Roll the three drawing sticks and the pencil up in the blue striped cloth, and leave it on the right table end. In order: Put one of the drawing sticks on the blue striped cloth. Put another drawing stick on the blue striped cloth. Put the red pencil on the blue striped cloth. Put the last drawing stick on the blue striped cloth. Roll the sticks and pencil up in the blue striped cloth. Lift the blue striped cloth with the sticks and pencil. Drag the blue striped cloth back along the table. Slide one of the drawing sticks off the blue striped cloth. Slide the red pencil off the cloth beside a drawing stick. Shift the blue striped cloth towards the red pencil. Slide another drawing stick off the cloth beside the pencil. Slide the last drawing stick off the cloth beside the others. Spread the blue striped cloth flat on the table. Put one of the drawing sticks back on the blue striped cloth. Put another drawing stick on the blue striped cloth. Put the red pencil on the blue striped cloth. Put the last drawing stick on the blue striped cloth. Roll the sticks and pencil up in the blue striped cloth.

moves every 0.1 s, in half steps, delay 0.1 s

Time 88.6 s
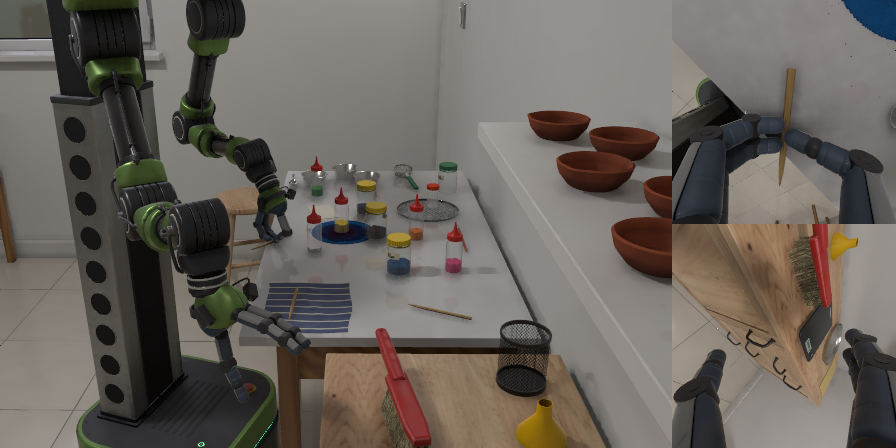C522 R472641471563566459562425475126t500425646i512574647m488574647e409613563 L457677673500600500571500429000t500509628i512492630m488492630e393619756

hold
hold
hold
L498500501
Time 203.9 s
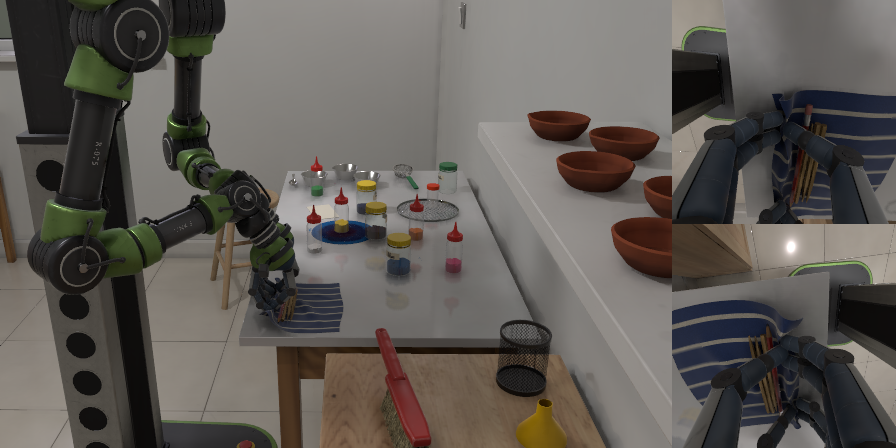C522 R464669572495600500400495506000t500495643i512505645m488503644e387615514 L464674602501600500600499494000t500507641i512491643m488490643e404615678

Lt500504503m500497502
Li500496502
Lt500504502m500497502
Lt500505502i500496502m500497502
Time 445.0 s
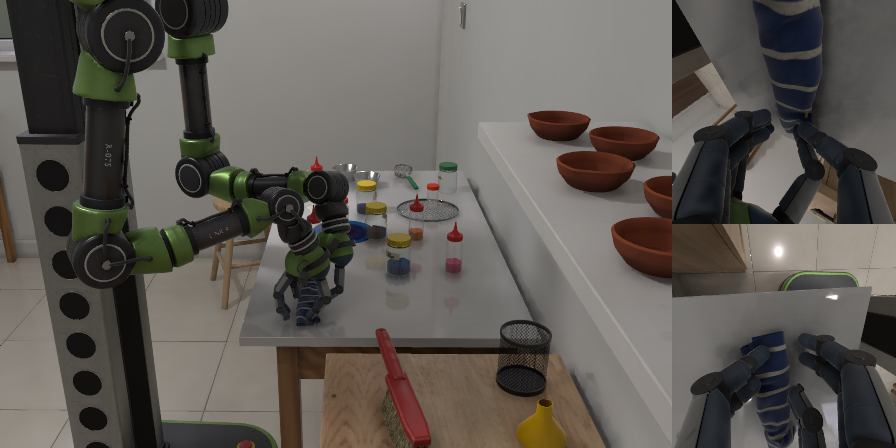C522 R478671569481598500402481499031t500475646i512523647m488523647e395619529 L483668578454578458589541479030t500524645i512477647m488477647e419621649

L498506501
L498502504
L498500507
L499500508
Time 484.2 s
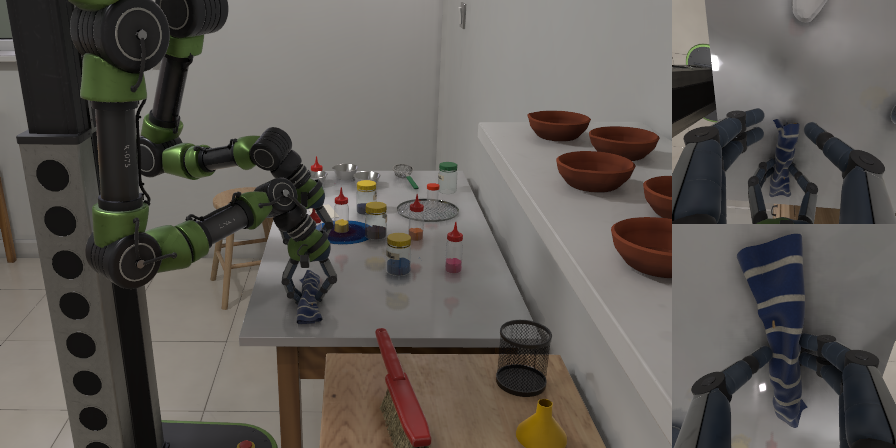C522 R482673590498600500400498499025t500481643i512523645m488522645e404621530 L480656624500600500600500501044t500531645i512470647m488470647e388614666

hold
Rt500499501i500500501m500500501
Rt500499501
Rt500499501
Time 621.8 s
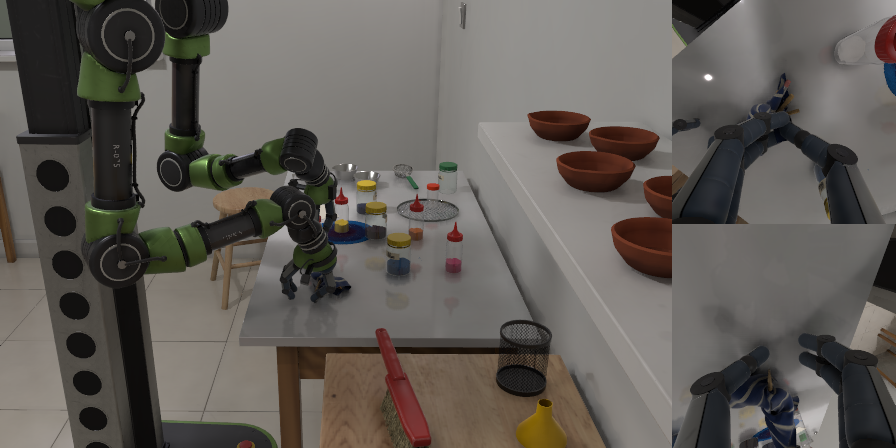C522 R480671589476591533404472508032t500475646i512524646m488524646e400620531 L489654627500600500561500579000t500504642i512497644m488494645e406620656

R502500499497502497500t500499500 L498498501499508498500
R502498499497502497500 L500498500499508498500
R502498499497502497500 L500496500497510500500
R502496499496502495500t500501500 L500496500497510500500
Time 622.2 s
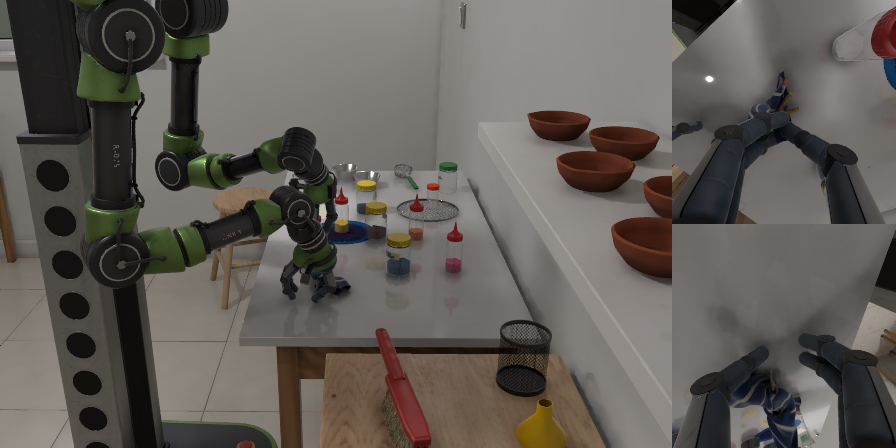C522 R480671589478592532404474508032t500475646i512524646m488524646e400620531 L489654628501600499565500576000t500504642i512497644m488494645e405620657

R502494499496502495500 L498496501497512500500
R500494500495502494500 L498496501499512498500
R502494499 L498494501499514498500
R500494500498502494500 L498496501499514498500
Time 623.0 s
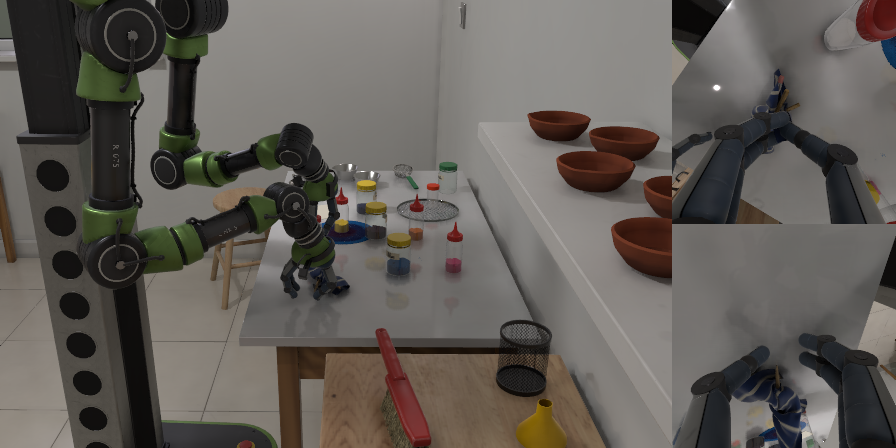C522 R481670588485595528403481512031t500476646i512524646m488524646e399620530 L489653628501600496576502565000t500504642i512497644m488494645e402619658

R501494502496502495500i500501500 L498496501499512498500
R501494502498502494500t500504499i500498500m500498500 L498496501497512500500
R501494502496502493500t500501500i500499500m500499500 L500496500497514500500
R501494502496504493500t500503499i500498500m500498500 L500496500497514500500
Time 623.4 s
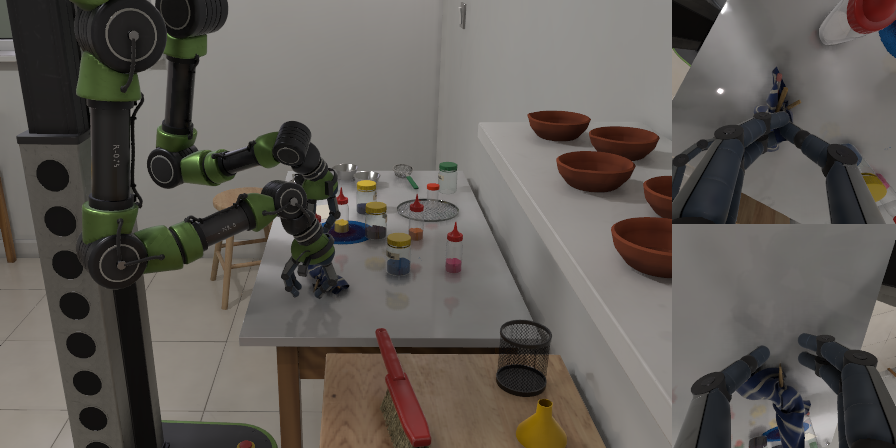C522 R482669588488596526402484513030t500476645i512523646m488522646e399620529 L489652628501600494580502559000t500504642i512497644m488494645e400619658

R501496502498504494500t500499500i500501500m500501500 L500496500496514498500
R500496500496504495500i500500501m500501500 L501496502497514497500
R501496502496502495500m500501500 L500496503497514497500
R501494502495502494500 L498496501499512498500
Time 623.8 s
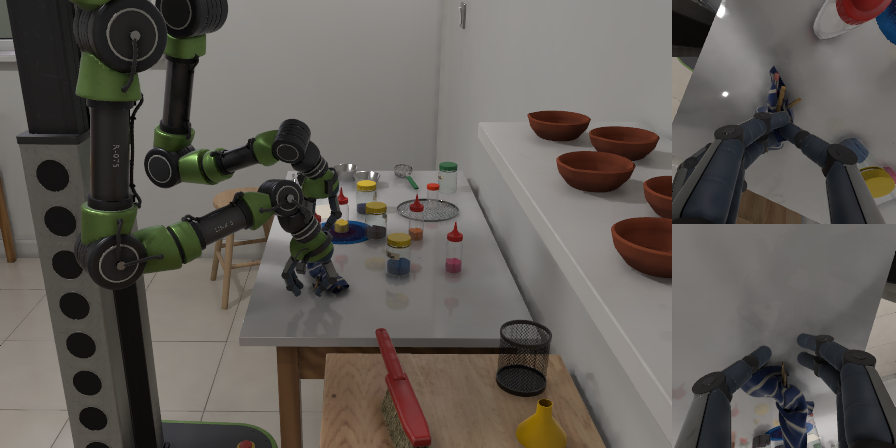C522 R482668588492597525402488516028t500477645i512523646m488522646e399620529 L489652628501600492585503552000t500504642i512497644m488494645e398618658

R501494502498502494500i500499500 L498496501497512500500
R501496502498504494500t500503499i500497499m500497499 L498496501497512500500
R500496500498504494500t500499500i500499499m500501500 L498498501497512500500
R498496501t500502500i500497499m500498500 L500498500499510498500
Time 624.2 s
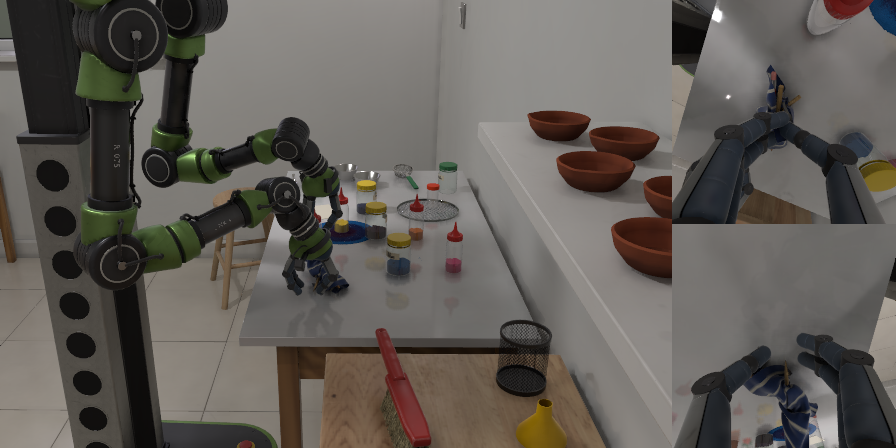C522 R483667589496597523402491517028t500477645i512522647m488522646e399620528 L490651628501600491589503545000t500504642i512497644m488494645e397618658

R498496501497502497500t500504499i500496499m500497499 L500498500499508498500
R498498501t500505499i500496499m500496499 L500498500499506498500
Rt500499501i500502501m500500501 L498498501497506500500
R498500501500500497500i500503501m500502501 L498498501
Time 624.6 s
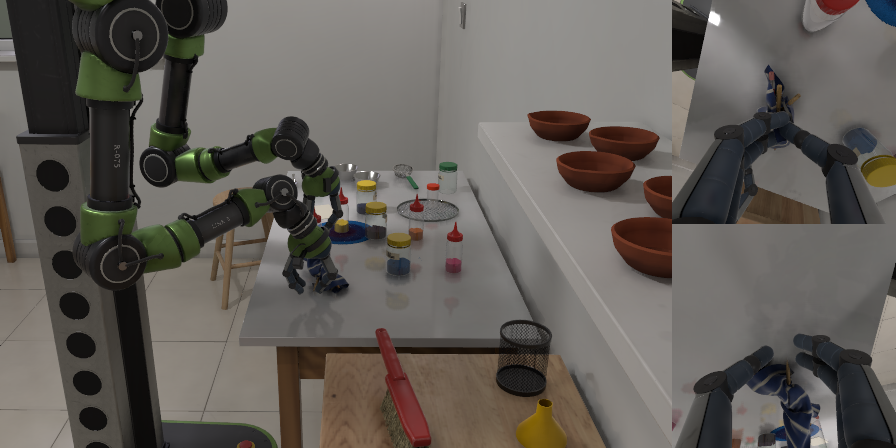C522 R483667589498598521402494519021t500481644i512518646m488519645e399620528 L490651628501599490591503540000t500504642i512497644m488494645e396618658

hold
L498498501500502500500
R499498498
hold
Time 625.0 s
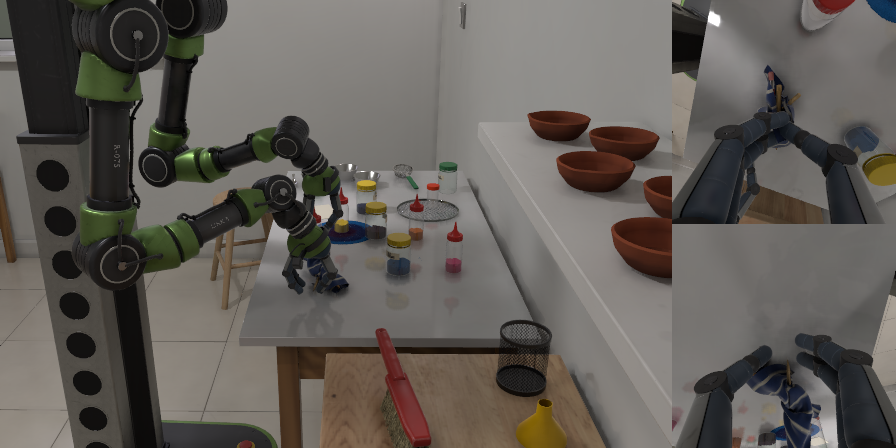C522 R483667589499598521402495519026t500478646i512521646m488521647e399620527 L490651629501599489592503539000t500504642i512497644m488494645e395617657

hold
hold
hold
hold
hold
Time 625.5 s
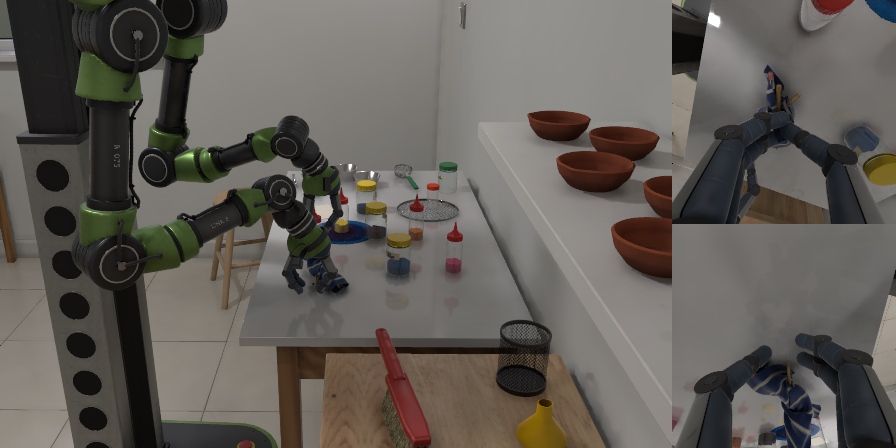C522 R483667589499598521402495519026t500478646i512521646m488521647e399620527 L490651629501599489592503538000t500504642i512497644m488494645e395617657

hold
hold
hold
hold
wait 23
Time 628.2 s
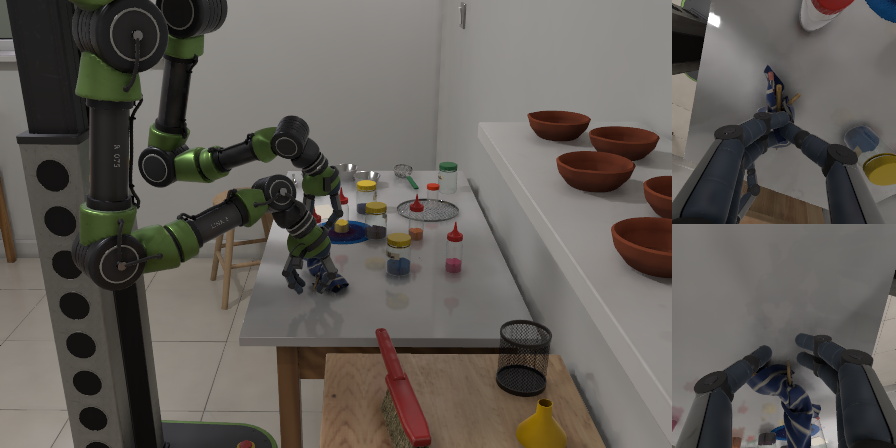C522 R483667589499598521402495519026t500478646i512521646m488521647e399620527 L490651629501599489592503538000t500504642i512497644m488494645e395617657

hold
hold
hold
hold
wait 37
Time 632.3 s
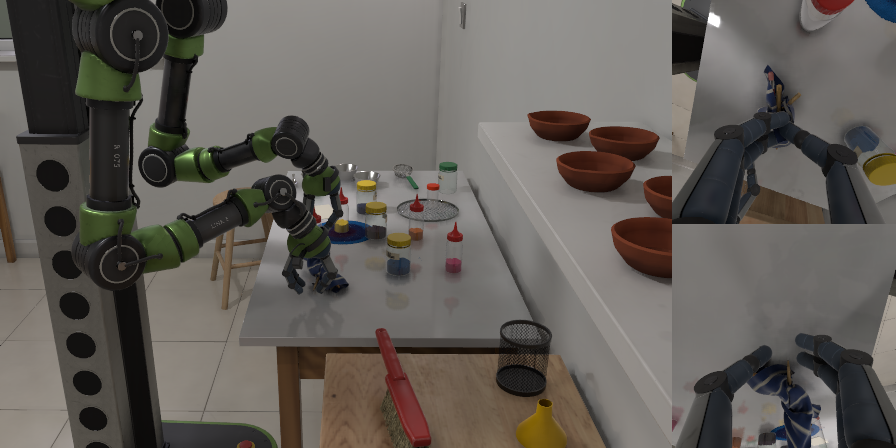C522 R483667589499598521402495519026t500478646i512521646m488521647e399620527 L490651629501599489592503538000t500504642i512497644m488494645e395617657

hold
hold
hold
hold
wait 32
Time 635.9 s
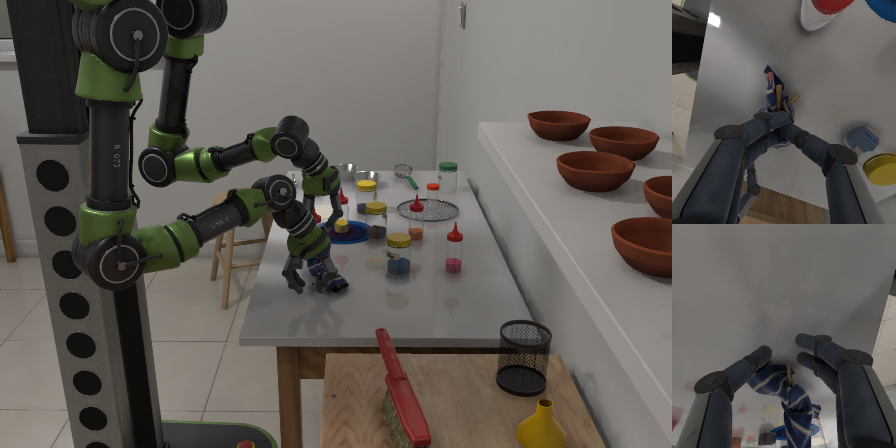C522 R483667589499598521402495519026t500478646i512521646m488521647e399620527 L490651629501599489592503538000t500504642i512497644m488494645e395617657

hold
hold
hold
hold
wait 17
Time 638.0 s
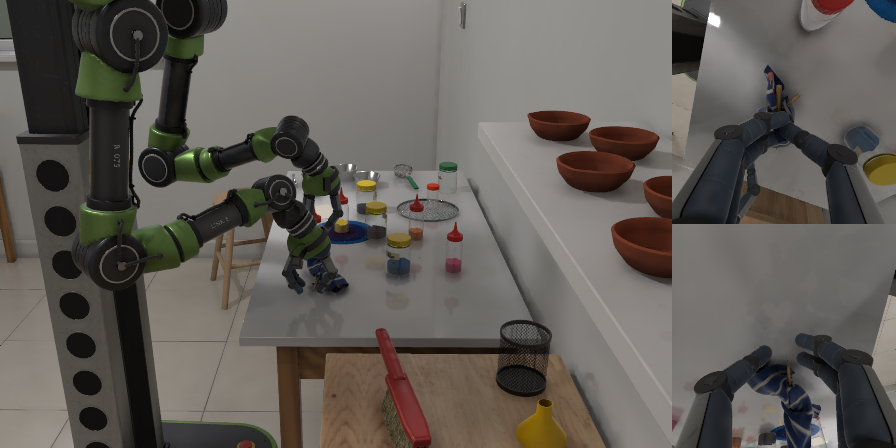C522 R483667589499598521402495519026t500478646i512521646m488521647e399620527 L490651629501599489592503538000t500504642i512497644m488494645e395617657

hold
R499500506
R500500510499502498500t500501500m500499500
R501500517i500499500
R501498523499502496500i500499500
R501498530m500499500
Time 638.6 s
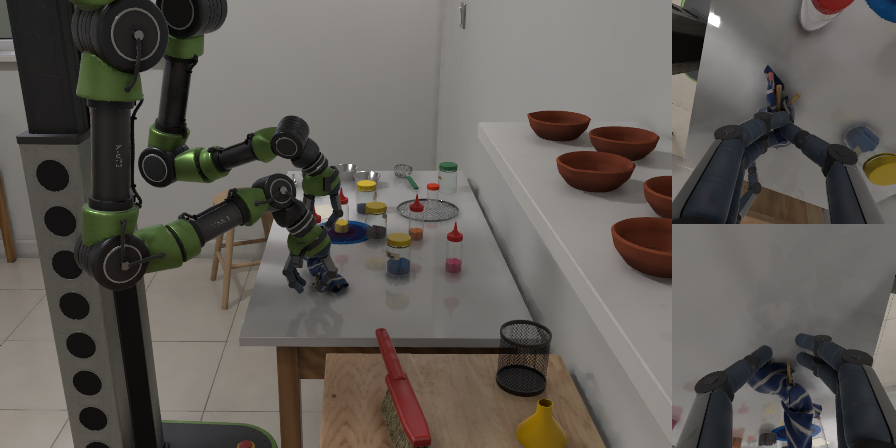C522 R483667591500598521402496520025t500479646i512520646m488520647e400620528 L490651629501599489592503538000t500504642i512497644m488494645e395617657

R499498534499502496500t500501500
R501500536500504497500t500504499i500498500m500497500
R501502536499504496500t500502500m500498500
R502502534t500503499i500498499m500498499
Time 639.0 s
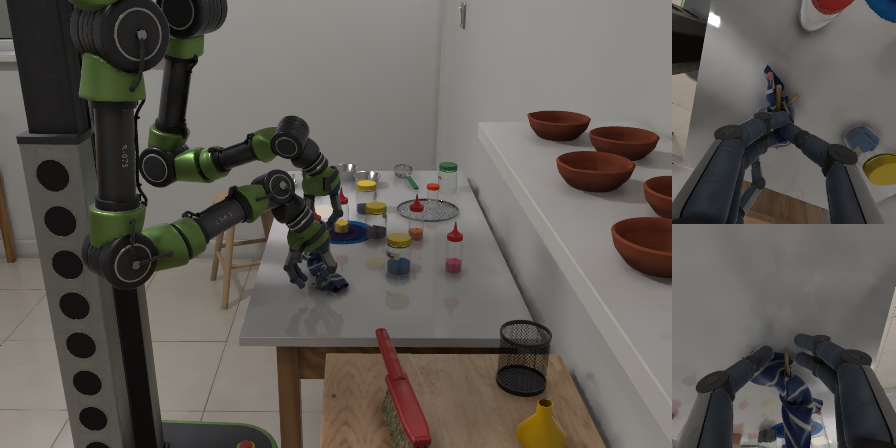C522 R484667597503598520402498522021t500481645i512519646m488519646e403621529 L490651629501599489592503538000t500504642i512497644m488494645e395617657

R502502534t500501500i500498500m500498500
R503504532t500502500m500498500
R503504529500500497500t500501501i500498501
R504506520t500503500i500498500m500498500
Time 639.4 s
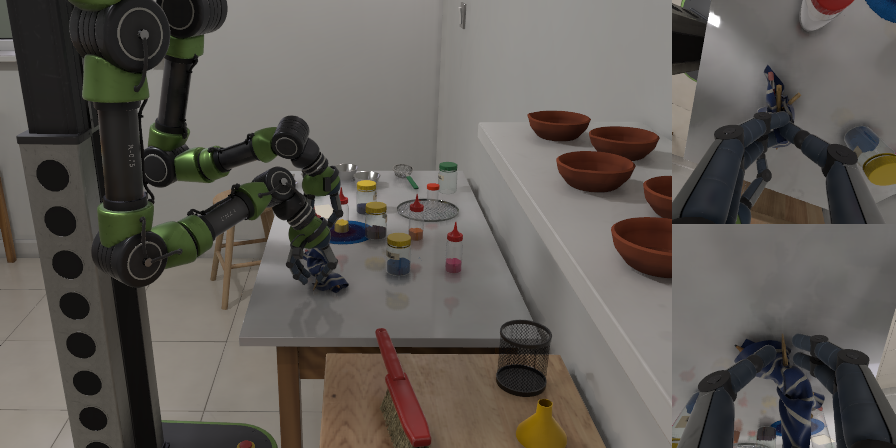C522 R485667603504598520402500522017t500483645i512517646m488517646e407621532 L490651629501599489592503538000t500504642i512497644m488494645e395617657

R503504516t500499500i500501500m500501500
Rt500499500i500499500m500500501
Rt500499500i500500501
Ri500499500
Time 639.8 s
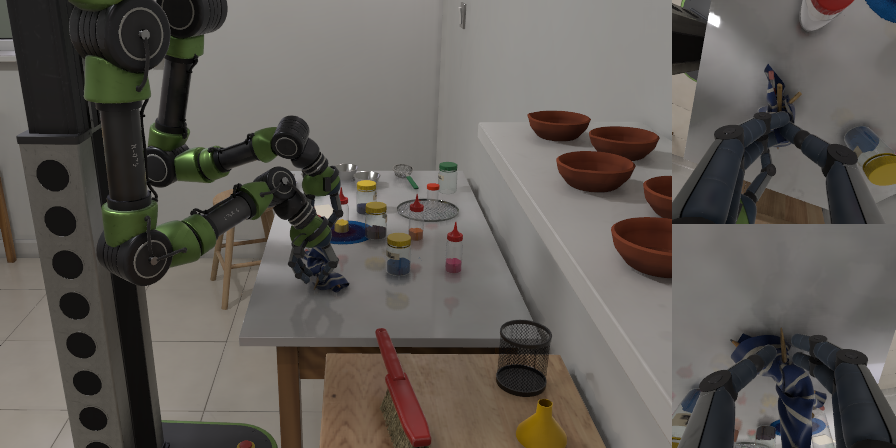C522 R485668605505598520402501522017t500483645i512516647m488516647e408621533 L490651629501599489592504538000t500504642i512497644m488494645e395617657

hold
Rm500500499
hold
hold
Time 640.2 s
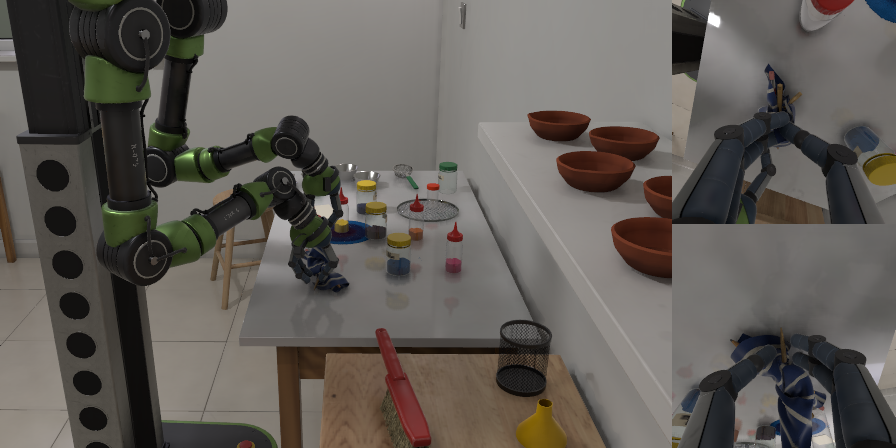C522 R485668605505598520402500522016t500483645i512515647m488516647e408621533 L490651629501599489592504538000t500504642i512497644m488494645e395617657

hold
hold
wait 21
R498500501 L499498498
R498500501503500500500 L500496497
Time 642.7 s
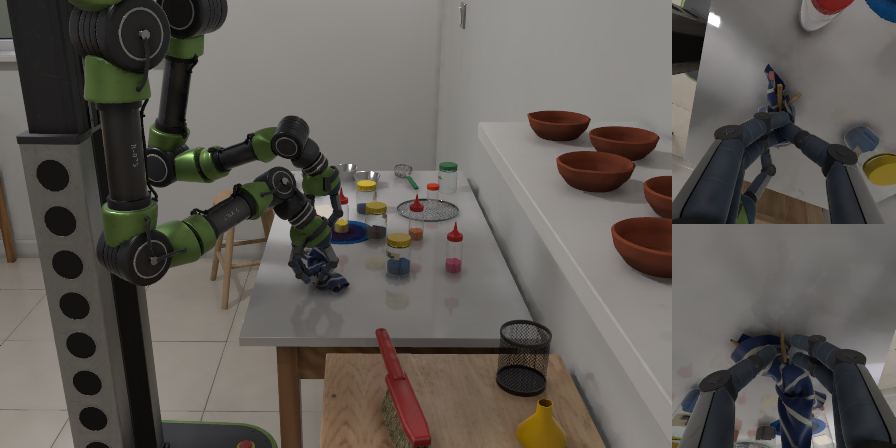C522 R485668605505598520402500522016t500483645i512515647m488516646e408621533 L490651629501599489592504538000t500504642i512497644m488494645e395617657

R498500501504500499500 L500492497
R499500498507500499500 L497490497
R500498500509500498500 L497488497
R500498500512500498500 L497486497
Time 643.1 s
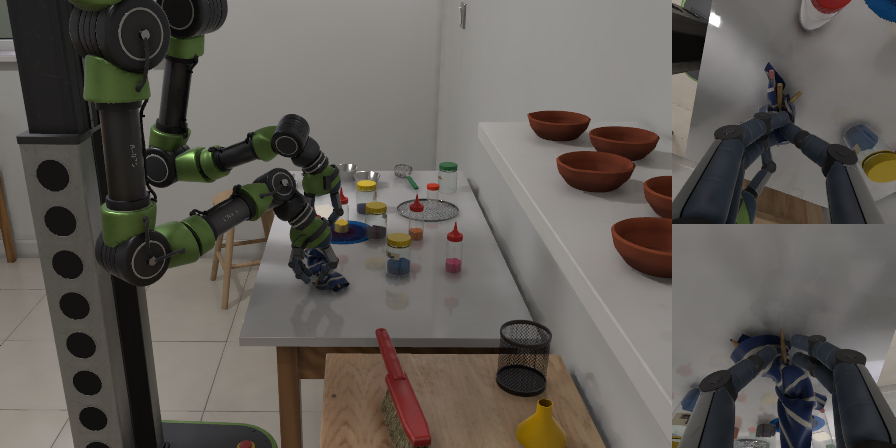C522 R485668605505597523402500522016t500483645i512515647m488516646e408621533 L490650628501599489592503538000t500504642i512497644m488494645e396618657

R498498501512500498500 L499486496
R498500501512500498500i500501500 L497486497
R498500501510500497500 L497486497
R501500502510500497500 L497486497
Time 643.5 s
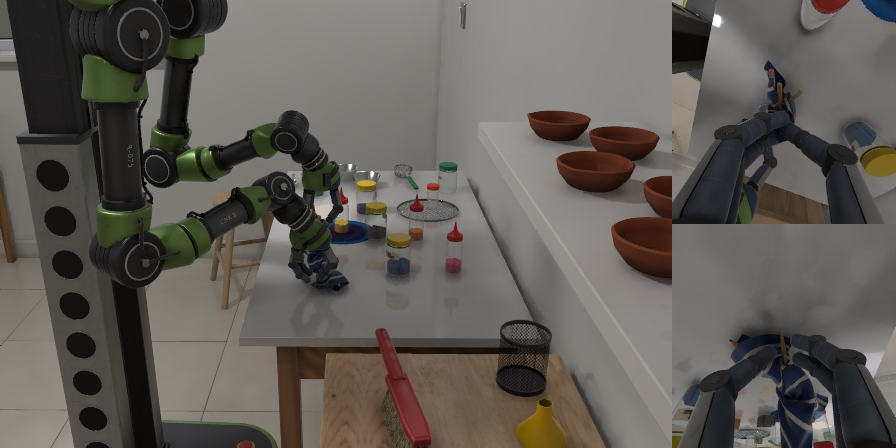C522 R485668606506595529402499522016t500483645i512516647m488516646e406621531 L490648628501599489592503538000t500504642i512497644m488494645e397618657

R501498502510500497500 L499486496
R498498501512500498500 L499488496
R498500501512500498500 L499488496
R497500500509500498500 L499488498
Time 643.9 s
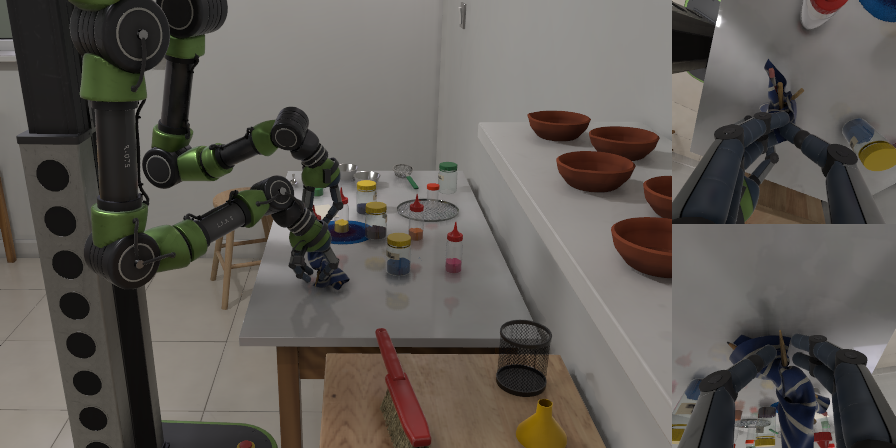C522 R485668606507593535402499522017t500483645i512516647m488516646e404621529 L490645627501599489592503538000t500504642i512497644m488494645e398618657

R498500501506500498500 L499490498
R498498501504500499500
hold
hold
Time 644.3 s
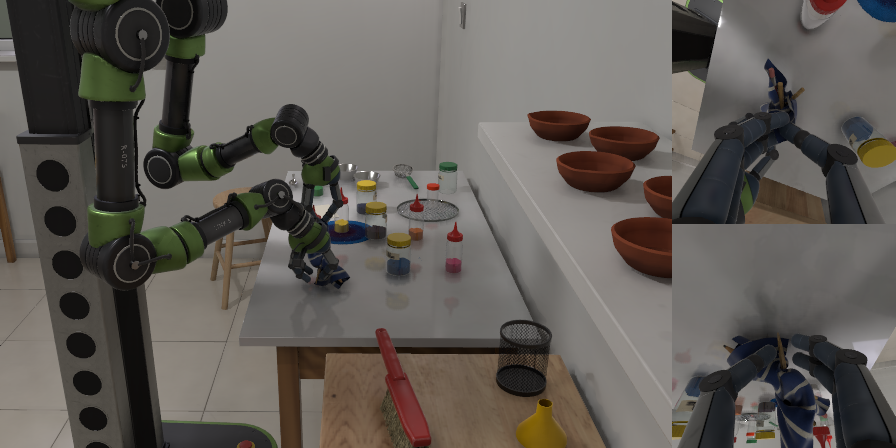C522 R485668607508592539402499522017t500483645i512516647m488516646e403620528 L490644627501599489592503538000t500504642i512497644m488494645e398618657

hold
hold
hold
hold
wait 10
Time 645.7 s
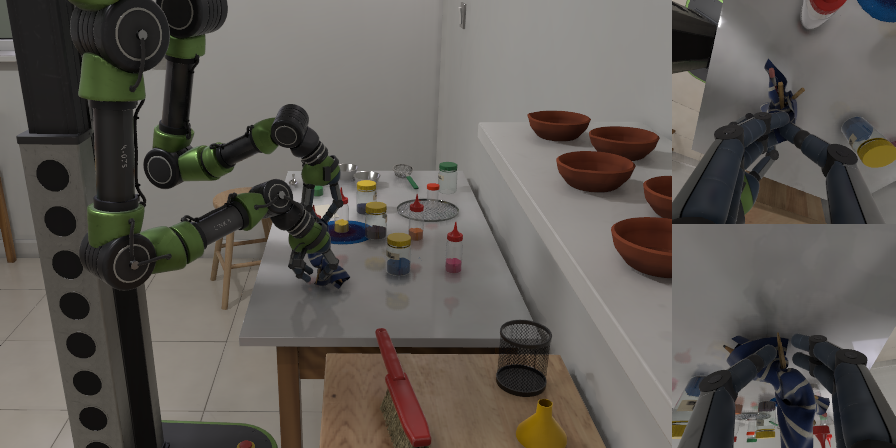C522 R485668607508592539402499522017t500483645i512516647m488516646e403620528 L490644627501599489592504538000t500504642i512497644m488494645e398618657

hold
hold
hold
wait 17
R497500500499502496500
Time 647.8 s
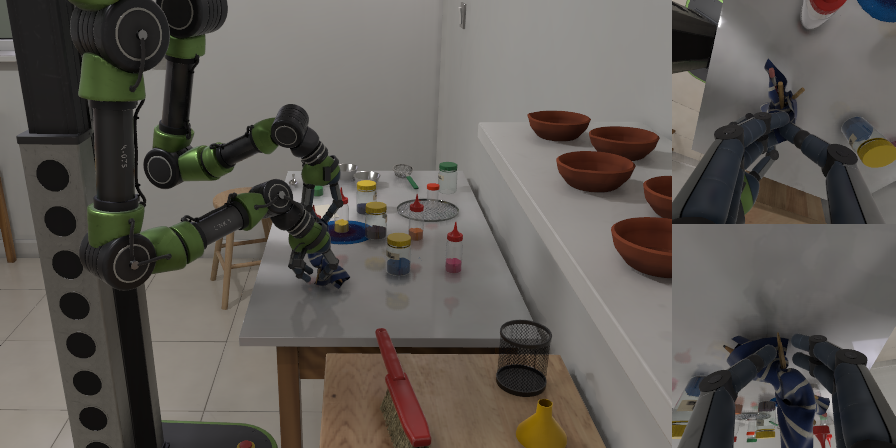C522 R485668607508592539402499522017t500483645i512516647m488516646e403620528 L490644627501599489592504538000t500504642i512497644m488494645e398618657

R497500500498504491500
R496500501499506486500
R496498501496508480500
R494500499495510478500
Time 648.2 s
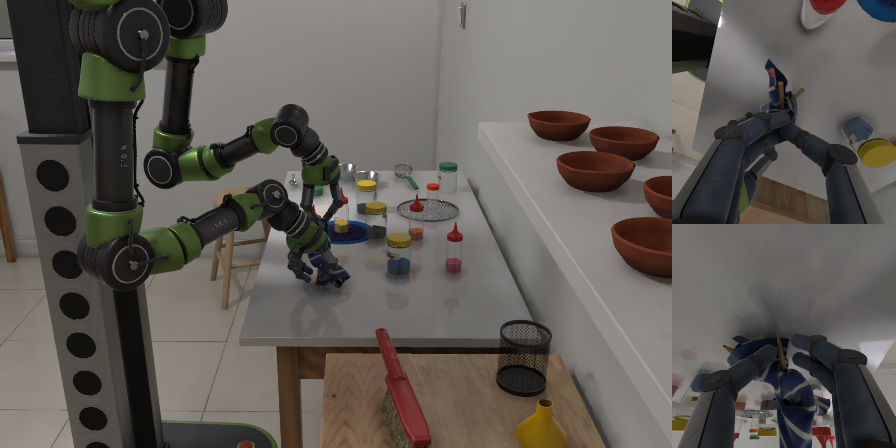C522 R485668607514591538403505525017t500483645i512516647m488516646e402620527 L490644627501599489592504538000t500504642i512497644m488494645e398618657

R494500499494510477500
R494500499495512475500
R494500502495510475500
R496500501496508480500
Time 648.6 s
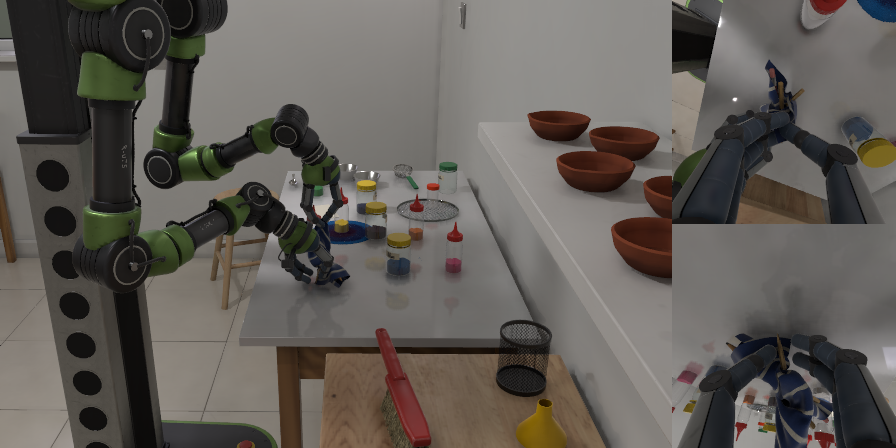C522 R485668606530589533407519531017t500483645i512516647m488516646e402620524 L490644627501599489592504538000t500504642i512497644m488494645e398618657

R497500503496506485500
hold
hold
R498498501502500499500
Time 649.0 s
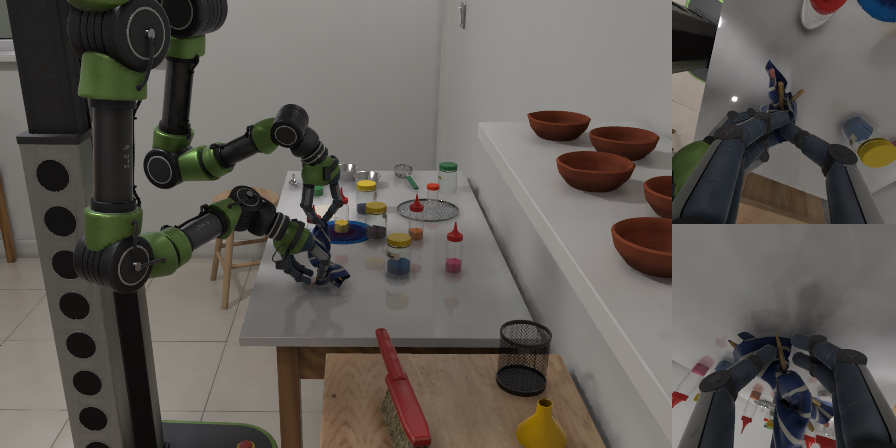C522 R485668607538587530410528533017t500483645i512516647m488516646e403620522 L490644627501599489592503538000t500504642i512497644m488494645e398618657

hold
hold
hold
hold
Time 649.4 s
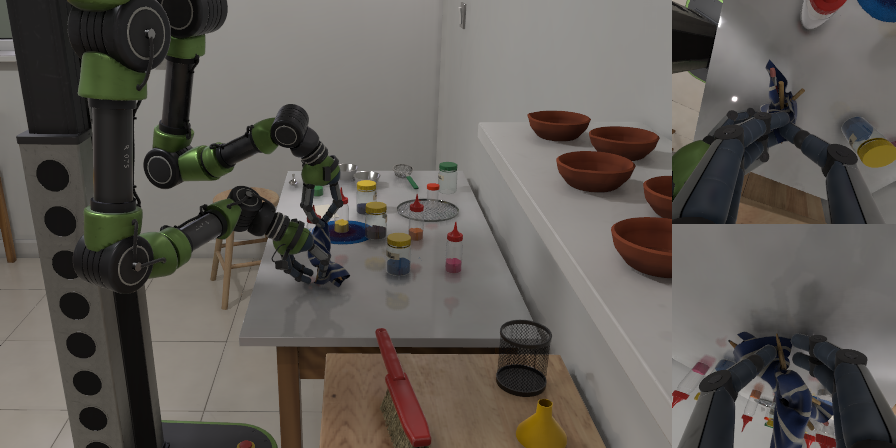C522 R485668607538587531410528533017t500483645i512516647m488516646e403620522 L490644627501599489592503538000t500504642i512497644m488494645e398618657

hold
hold
hold
hold
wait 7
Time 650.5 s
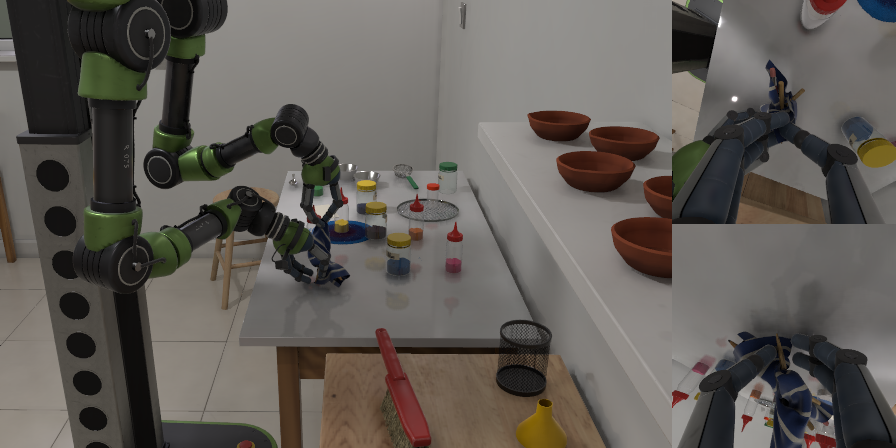C522 R485668607538587531410528533017t500483645i512516647m488516646e403620522 L490644627501599489592503538000t500504642i512497644m488494645e398618657

hold
hold
hold
hold
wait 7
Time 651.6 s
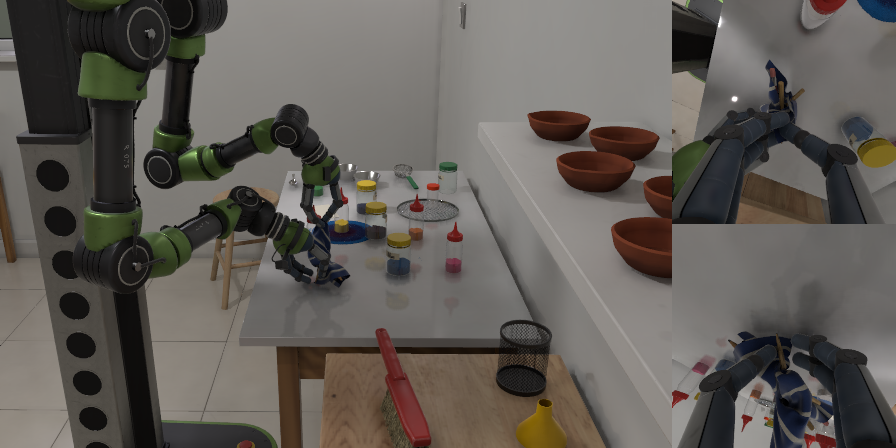C522 R485668607538587531410528533017t500483645i512516647m488516646e403620522 L490644627501599489592503538000t500504642i512497644m488494645e398618657

hold
hold
hold
hold
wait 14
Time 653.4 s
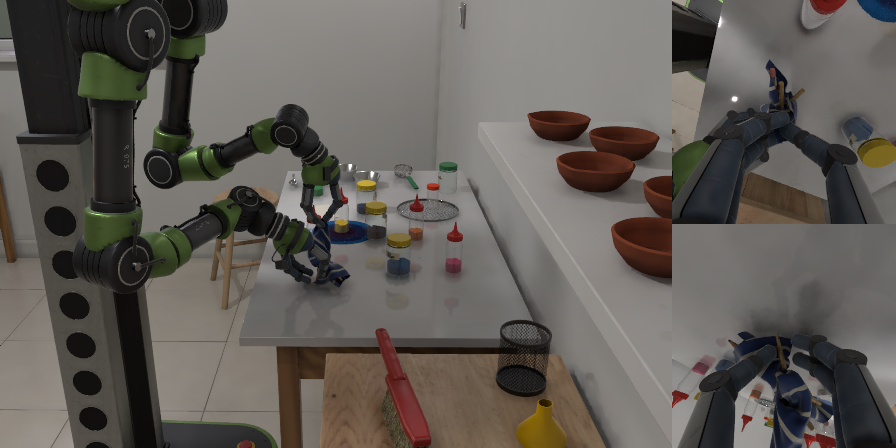C522 R485668607538587531410528533017t500483645i512516647m488516646e403620522 L490644627501599489592503538000t500504642i512497644m488494645e398618657

hold
hold
hold
hold
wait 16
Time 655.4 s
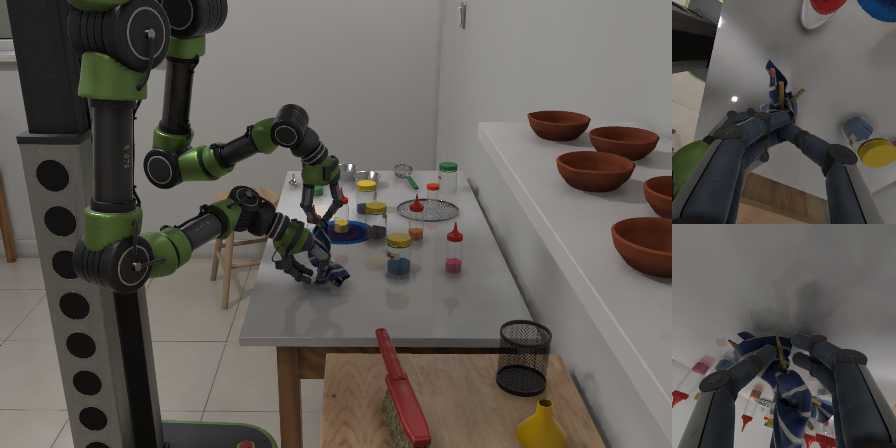C522 R485668607538587531410528533017t500483645i512516647m488516646e403620522 L490644627501599489592503538000t500504642i512497644m488494645e398618657

hold
hold
hold
hold
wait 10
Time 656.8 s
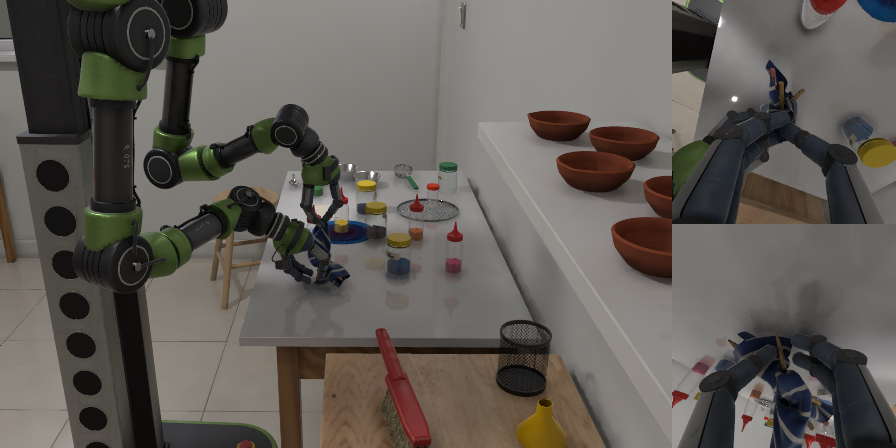C522 R485668607538587531410528533017t500483645i512516647m488516646e403620522 L490644627501599489592503538000t500504642i512497644m488494645e398618657

hold
hold
hold
hold
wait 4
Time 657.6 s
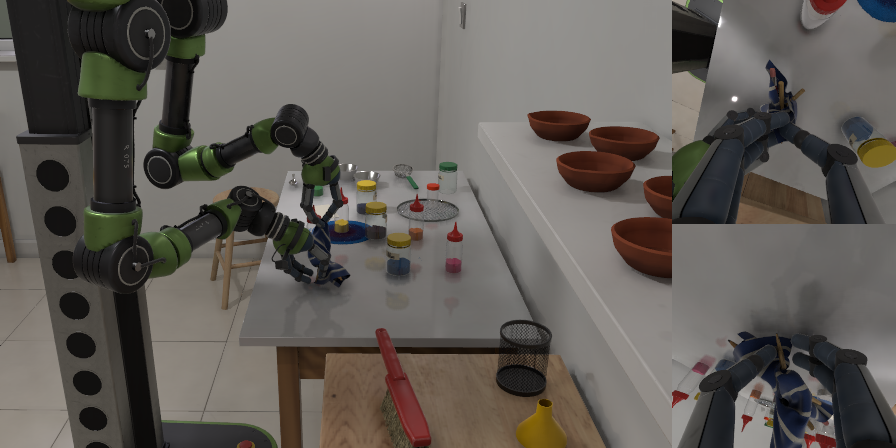C522 R485668607538587531410528533017t500483645i512516647m488516646e403620522 L490644627501599489592503538000t500504642i512497644m488494645e398618657

hold
hold
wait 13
R500500500497500500500
R501500502496500501500
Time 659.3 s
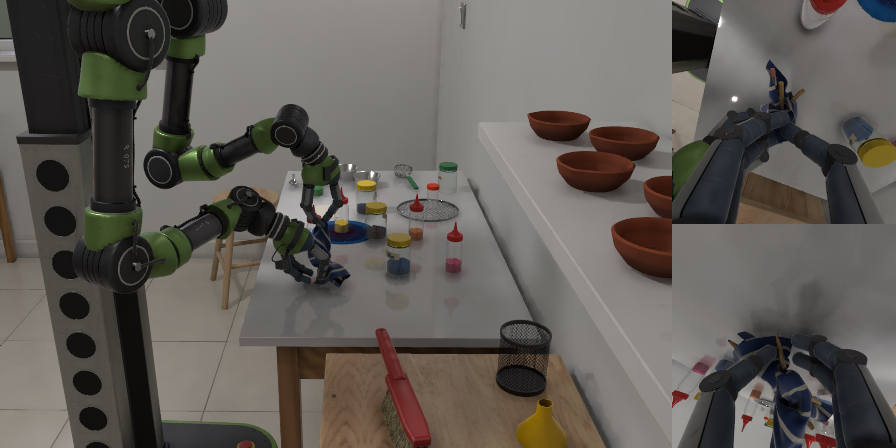C522 R485668607538587531410528533017t500483645i512516647m488516646e403620522 L490644627501599489592503538000t500504642i512497644m488494645e398618657

R504498502491498502500i500499500m500499500
R505496503490498503500i500499500m500501500
R507496505488496502500t500503499i500497499m500498499
R507498505488496502500t500501500i500499500m500499500
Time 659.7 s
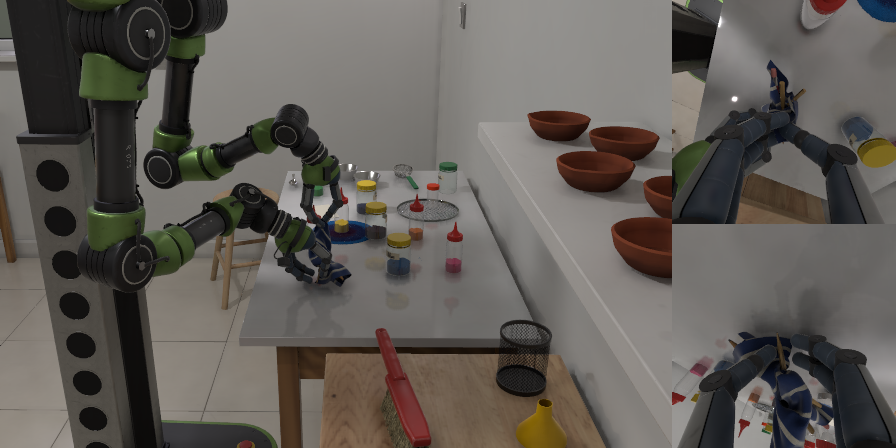C522 R486668607537589527409528531016t500483645i512516647m488516646e404620524 L490644627501599489592503538000t500504642i512497644m488494645e398618657

R505498506490498500500t500503499i500498499m500498500
R503498503493498501500t500505498i500496499m500496499
Rt500506498i500495499m500496499
Rt500498501i500501501m500501501
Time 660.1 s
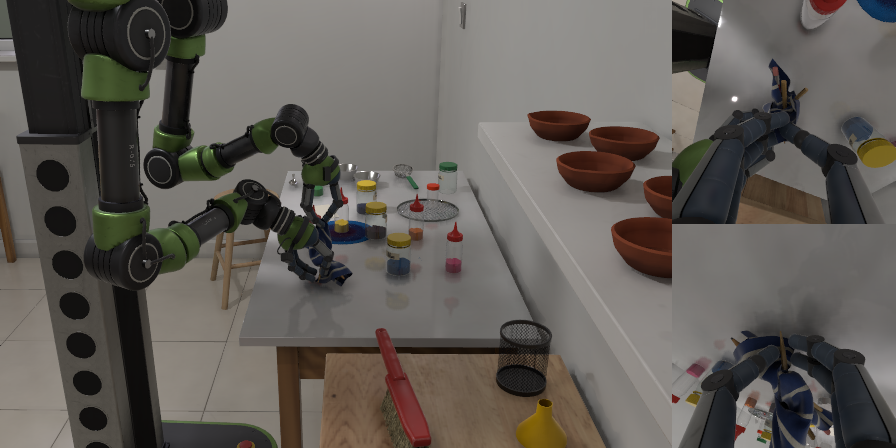C522 R487668608536591522409529528009t500487644i512513646m488513646e406620527 L490644627501599489592504538000t500504642i512497644m488494645e398618657

L499498498
hold
hold
hold
